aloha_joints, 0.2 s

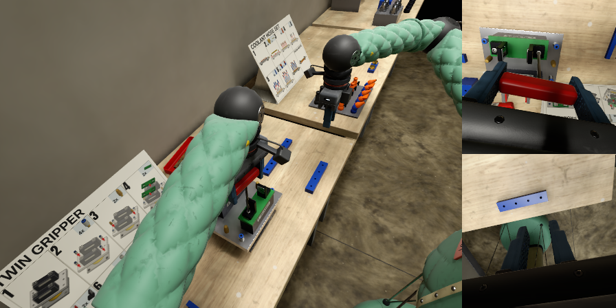R joints 112 65 -87 132 -67 100 -110, 524 -271 218, -1 1 -100, -1 -100 -1, 28. L joints 113 42 -87 119 -67 97 -110, 600 94 258, 1 0 -100, 16 99 0, 83. Torso joints 480. Base. Camera 376 408 738, 45 -56 -70, -83 -54 -11
[1.966, 0.728, -1.522, 2.084, -1.175, 1.690, -1.920, 0.76, 1.957, 1.134, -1.527, 2.309, -1.176, 1.741, -1.913, 0.25, 0.480, 0.000, 0.000, 0.000]

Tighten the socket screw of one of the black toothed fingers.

[1.920, 0.726, -1.467, 2.084, -1.190, 1.723, -2.369, 0.55, 1.958, 1.133, -1.526, 2.308, -1.174, 1.742, -1.914, 0.25, 0.479, 0.000, 0.000, 0.000]
